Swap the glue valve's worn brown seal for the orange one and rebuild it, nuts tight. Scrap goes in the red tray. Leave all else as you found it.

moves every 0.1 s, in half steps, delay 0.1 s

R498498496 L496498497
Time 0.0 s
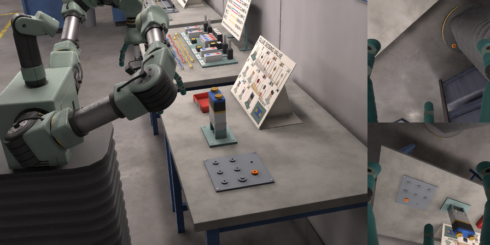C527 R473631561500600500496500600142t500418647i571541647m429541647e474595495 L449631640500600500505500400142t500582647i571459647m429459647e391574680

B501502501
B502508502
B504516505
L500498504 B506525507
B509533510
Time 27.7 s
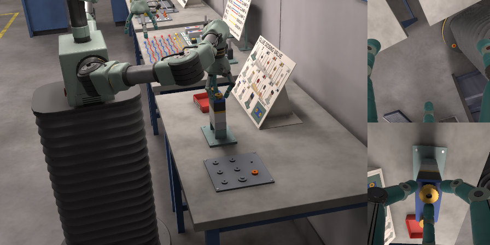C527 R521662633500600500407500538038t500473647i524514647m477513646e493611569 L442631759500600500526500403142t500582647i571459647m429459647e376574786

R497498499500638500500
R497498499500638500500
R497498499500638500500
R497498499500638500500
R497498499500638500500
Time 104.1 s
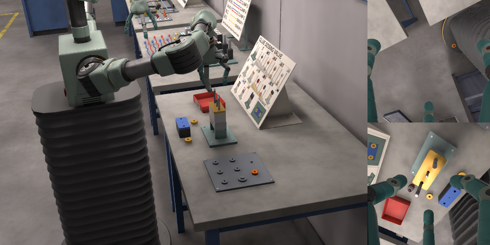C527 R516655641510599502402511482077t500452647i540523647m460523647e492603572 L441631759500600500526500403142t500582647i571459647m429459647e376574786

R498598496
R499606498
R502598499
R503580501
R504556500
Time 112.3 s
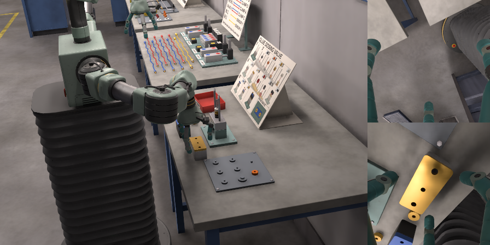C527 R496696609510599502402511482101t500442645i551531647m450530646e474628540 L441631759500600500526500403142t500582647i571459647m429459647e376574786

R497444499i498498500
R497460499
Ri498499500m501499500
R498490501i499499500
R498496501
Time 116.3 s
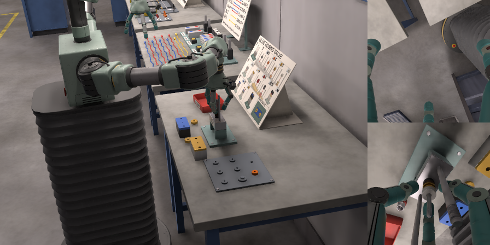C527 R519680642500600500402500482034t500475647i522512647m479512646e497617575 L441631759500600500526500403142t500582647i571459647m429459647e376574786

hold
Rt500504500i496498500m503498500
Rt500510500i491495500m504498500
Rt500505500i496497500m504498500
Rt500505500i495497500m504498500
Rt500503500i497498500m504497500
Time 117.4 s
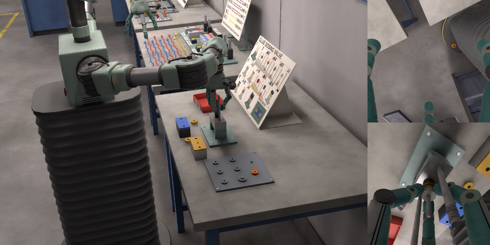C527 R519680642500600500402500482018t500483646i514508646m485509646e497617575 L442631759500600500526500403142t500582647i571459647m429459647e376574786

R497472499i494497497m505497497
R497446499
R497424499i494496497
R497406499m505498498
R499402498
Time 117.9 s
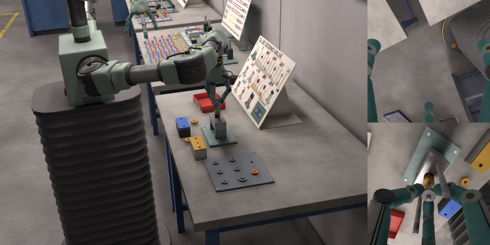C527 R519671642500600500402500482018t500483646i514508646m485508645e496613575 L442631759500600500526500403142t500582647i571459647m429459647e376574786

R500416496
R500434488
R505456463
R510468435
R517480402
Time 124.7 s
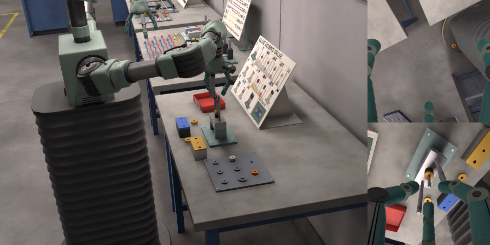C527 R519667642500600499402500482033t500475646i522512646m479512646e496609576 L441631759500600500526500403142t500582647i571459647m429459647e376574786

R497572499
R499550498
R496526497
hold
hold
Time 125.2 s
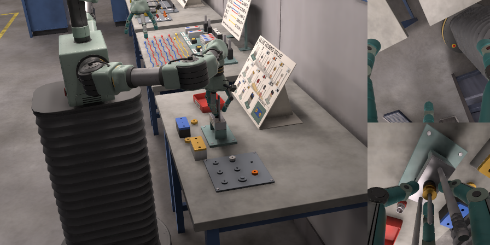C527 R519683642500600500402500482033t500475646i522512646m479512646e497619575 L442631759500600500526500403142t500582647i571459647m429459647e376574786

hold
Rt500504500i497498500m503498500
Rt500511500i491495500m509495500
Rt500503499i496498499m504498499
Rt500502500i498499500m502499500
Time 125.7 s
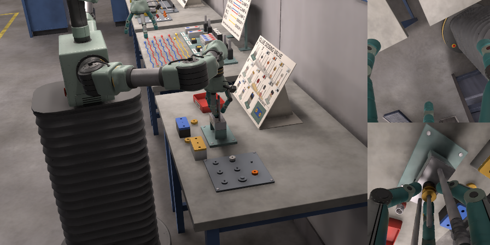C527 R519683642500600500402500482022t500482647i517510647m483509647e497619575 L442631759500600500526500403142t500582647i571459647m429459647e376574786

Rt500501500i499500500m501500500
Rt500505499i495497498m505497498
Rt500502500i498499500m502499500
hold
Rt500504499i495497498m505497498
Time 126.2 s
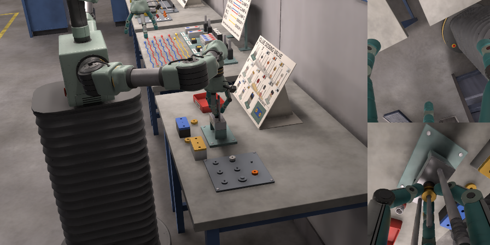C527 R519683642500600500402500482019t500483646i516509646m485509646e497619575 L441631759500600500526500403142t500582647i571459647m429459647e376574786

Rt500507497i490494495m509495495
R499496498t500508496i489494494m510494494
R499486498i490494495
R499470498m509495496
R497442499i491494495m509496496
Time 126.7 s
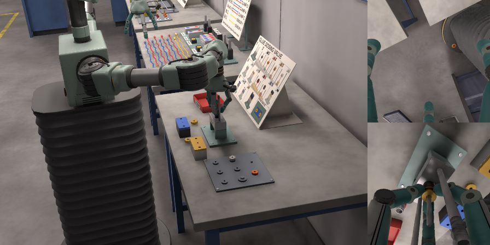C527 R519682642500600500402500482015t500485646i514508646m486507645e497619575 L442631759500600500526500403142t500582647i571459647m429459647e376574786

R497418499t500506497
R497398499
R499394498
R498406496
R500424491
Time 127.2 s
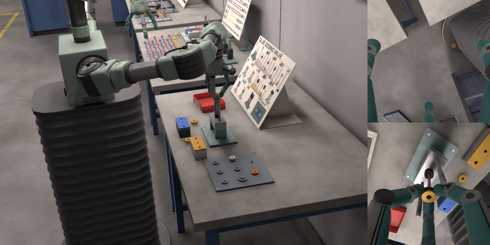C527 R519664642500600500402500482015t500484645i514508646m486508646e496609575 L441631759500600500526500403142t500582647i571459647m429459647e376574786

R502446471
R509460442
R514476410
R518490387
R519514385
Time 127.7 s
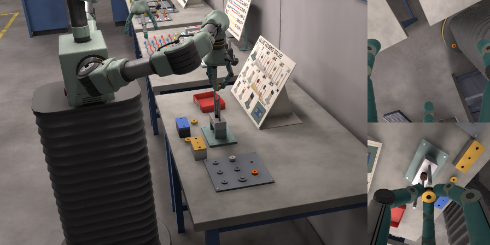C527 R521654632500600500402500482015t500484646i514508646m486508646e491602570 L442631759500600500526500403142t500582647i571459647m429459647e376574786

R517540395
R514574417
R509600438
R506620460
R503626476
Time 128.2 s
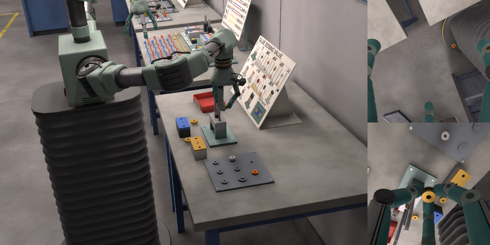C527 R525668612500600500402500482015t500484646i514508646m486508646e485609555 L441631759500600500526500403142t500582647i571459647m429459647e376574786

R499630487
R497628495
R496624497
R497612499
R497588499
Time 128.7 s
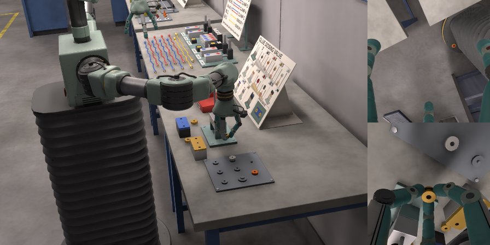C527 R525696610500600499402499482015t500484646i514508646m486508646e485624553 L442631759500600500526500403142t500582647i571459647m429459647e376574786

R497564499
R498540501
R497526499
R498512501
hold
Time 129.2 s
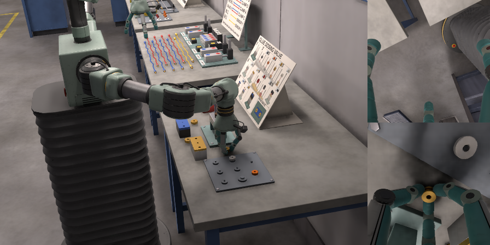C527 R525708610500600500402500482015t500484645i514508646m486508646e486632554 L442631759500600500526500403142t500582647i571459647m429459647e376574786

Ri492493495m510496495
hold
hold
R499498498
hold
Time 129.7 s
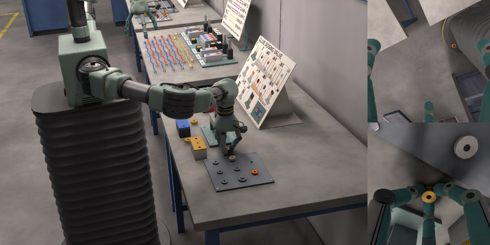C527 R525709610500600500402500482015t500485645i514508645m487508645e486632554 L441631759500600500526500403142t500582647i571459647m429459647e376574786

hold
hold
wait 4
R497500499t500504498i494496497m506497497
Rt500501499i498499499m502499499
R497490499t500499500i501500500m499500500
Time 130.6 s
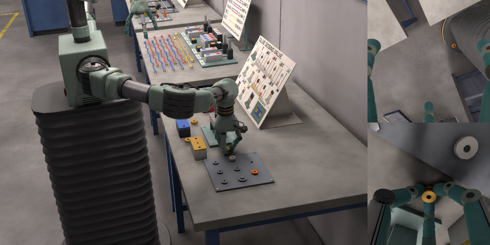C527 R525709610500600500402500482015t500484645i514508645m487508645e486632554 L441631759500600500526500403142t500582647i571459647m429459647e376574786

R497476499t500498500i502501500m498501500
R498448501t500497500i503502500m497502500
R498420501t500496500i504502500m496503500
R498394501t500495501i504503501m495503501
R497380499t500495501m495502501
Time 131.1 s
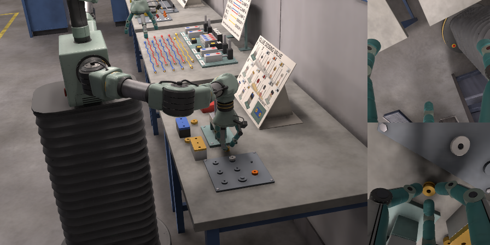C527 R525702610500600500402500482023t500480646i518510646m484510646e486629553 L442631759500600500526500403142t500582647i571459647m429459647e376574786

R496372502i502502501
R496370505m498501500
R496370514i501501500
R495374523
R492382539
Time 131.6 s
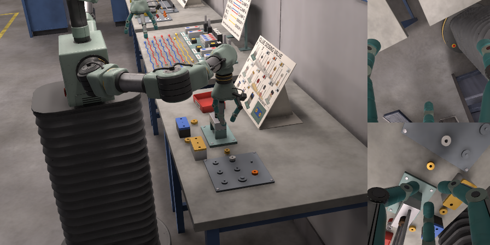C527 R525675610500600500402500482033t500475647i521512647m479512646e484616553 L441631759500600500526500403142t500582647i571459647m429459647e376574786

R488396557
R483424578
R479452596
R476480607
R477500608
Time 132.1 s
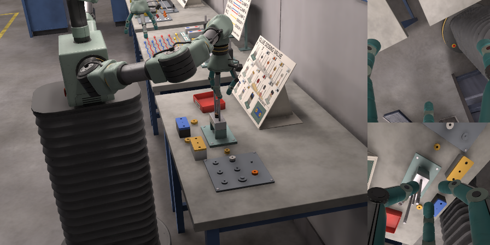C527 R523655624500600500402500482033t500475647i521512647m479512646e488604563 L441631759500600500526500403142t500582647i571459647m429459647e376574786

R482516588
R488528561
R491546530
R494564510
R497588499
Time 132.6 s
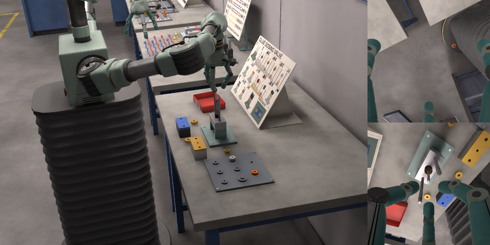C527 R520659642500600499402500482033t500475647i521512647m479512646e495605576 L442631759500600500526500403142t500582647i571459647m429459647e376574786

R498604496
R498604496
R499588498
R499564498
R497542499
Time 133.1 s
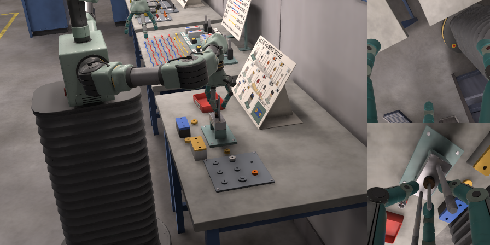C527 R519679642500600499402500482033t500475647i521512647m479512646e497618575 L442631759500600500526500403142t500582647i571459647m429459647e376574786

R496522497
hold
hold
hold
Rt500504500i496498500m503498500
Rt500505500m508495500
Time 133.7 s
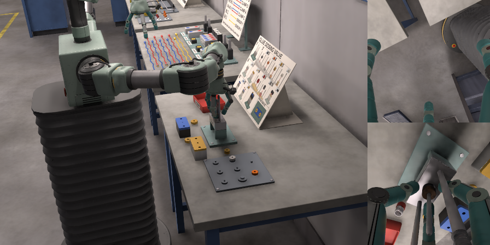C527 R519685642500600500402500482033t500475647i521512647m479512646e498622575 L441631759500600500526500403142t500582647i571459647m429459647e376574786

Rt500505500i496497500m505497500
Rt500505500i496497500m504498500
Rt500505500i496497500m503498500
Rt500501499i498499499m502499499
Rt500503498i494497497m506497497
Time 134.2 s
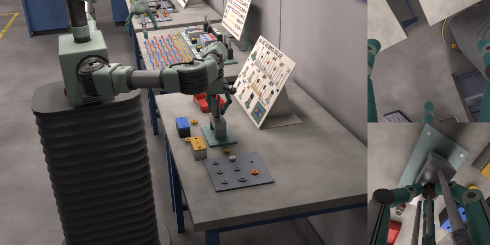C527 R519685642500600500402500482020t500482647i516509647m485509647e498622575 L441631759500600500526500403142t500582647i571459647m429459647e376574786

Rt500506497i491495495m509495495
R499496498
R499486498
R499472498m507496497
R499446498
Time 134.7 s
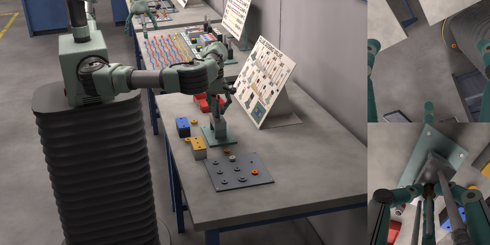C527 R519685642500600500402500482017t500483646i515509646m486508646e498622575 L441631759500600500526500403142t500582647i571459647m429459647e376574786

R499422498
R499402498
R497396499
R497402499
R498414501
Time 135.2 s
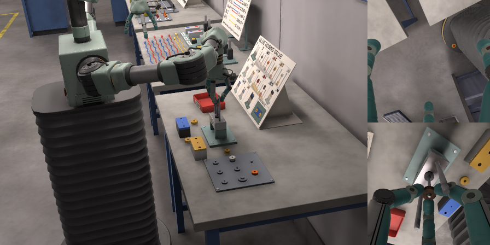C527 R519669642500600500402500482018t500483646i515509646m486508646e496612575 L441631759500600500526500403142t500582647i571459647m429459647e376574786

R498434513
R495452532
R492468564500498500500
R489478593
R485488613500496500500
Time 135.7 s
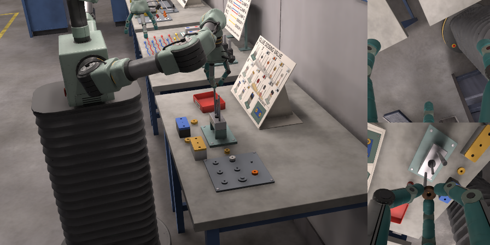C527 R519655647500600500402500482017t500483646i515509646m486508646e496603581 L441631759500600500526500403142t500582647i571459647m429459647e376574786

R483494623500496500500
R483498628500496500500i493495496m508496496
R485498627502496499500
R485498627502496499500
R484498625502496499500
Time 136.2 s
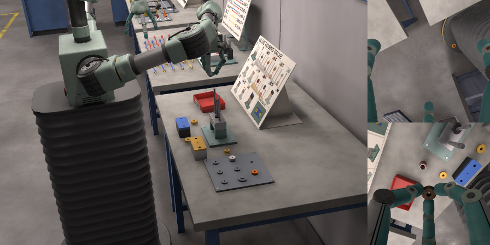C527 R516654673500600499402499479017t500483646i515509646m486508646e500601606 L442631759500600500526500403142t500582647i571459647m429459647e376574786

R484498625502494499500
R484502625
R486518620502496499500
R485538611502496499500
R489568588502496499500
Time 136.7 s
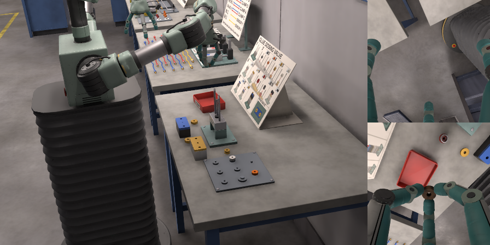C527 R514655702500600500403500476017t500483646i515508646m487508646e496602633 L441631759500600500526500403142t500582647i571459647m429459647e376574786

R493590566502496499500
R495612537502496499500
R496618518502496499500
R496616502
R496602497499496498500i493495497m506495497
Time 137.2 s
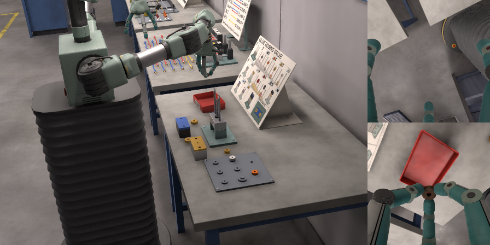C527 R512675716500600500404500473017t500483646i515508646m487508646e495615647 L441631759500600500526500403142t500582647i571459647m429459647e376574785

R498576496
R496550497
R499524498502500499500
hold
hold
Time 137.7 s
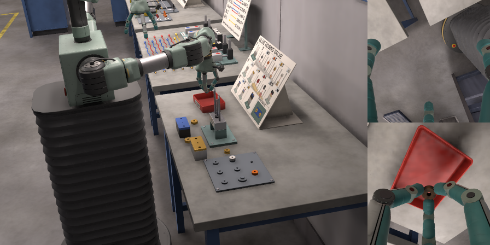C527 R512691716500600499404500471017t500483646i516508646m487508646e495625648 L441631759500600500526500403142t500582647i571459647m429459647e376574786

hold
hold
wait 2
R497496495
hold
hold
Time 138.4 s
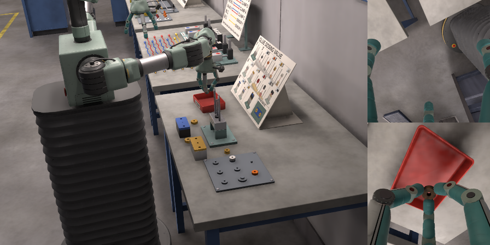C527 R512692716500600500404500471017t500483646i516508646m487508646e496626647 L441631759500600500526500403142t500582647i571459647m429459647e376574785

hold
R496506497
R495518496
R494540497
R495556496
R495562496
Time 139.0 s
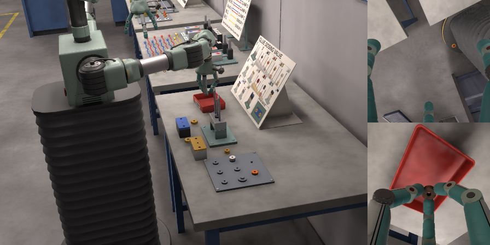C527 R512694716500600500404500471017t500483646i516508646m487508646e496628647 L441631759500600500526500403142t500582647i571459647m429459647e376574785

R496556497
R496542497
R496528497
R498514496
hold
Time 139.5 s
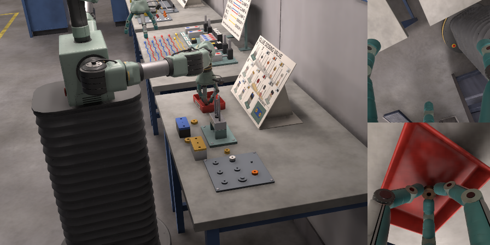C527 R511706716500600500404500471017t500483646i516508646m487508646e495635648 L441631759500600500526500403142t500582647i571459647m429459647e376574785

hold
hold
Rt500504498i494497497m504496498
R498494496t500502499i498499499m501499499
R498484496t500499500i501500500m499500500
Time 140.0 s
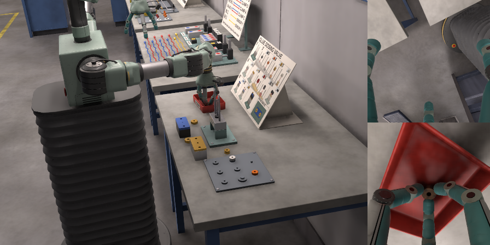C527 R511707716500600500404500471018t500483646i516508646m486508646e495636648 L441631759500600500526500403142t500582647i571459647m429459647e376574785

R498468496t500498500i502501500m498501500
R498440496t500497500i503501500m498502500
R498412496t500496500i504502500m497502500
R498388496500502500500t500496500i503502500m495503500
R499372494500504500500t500497500i502502500
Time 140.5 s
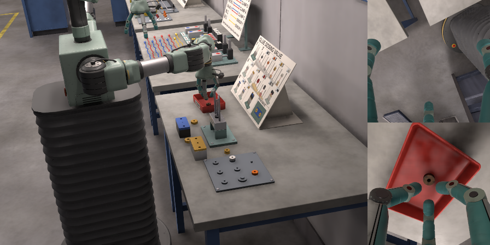C527 R512696715500600500404500471026t500478646i519510646m483510646e496630647 L441631759500600500526500403142t500582647i571459647m429459647e376574785

R499366487t500498500
R503366473500504500500i501501500e498422483
R509376454500504500500
R514386433500506500500
R519406410m499501500
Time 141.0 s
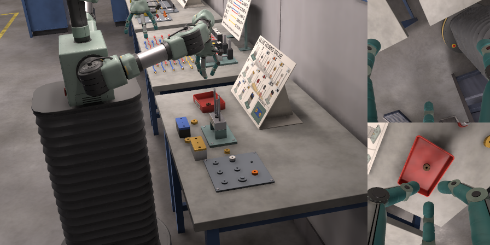C527 R513669711501600500403501474032t500476646i521512646m480512646e496612643 L441631759500600500526500403142t500582647i571459647m429459647e376574785

R523424392499506503500
R527450378499506503500
R528468373500506500500
R528484368500506500500
R528492368500506500500
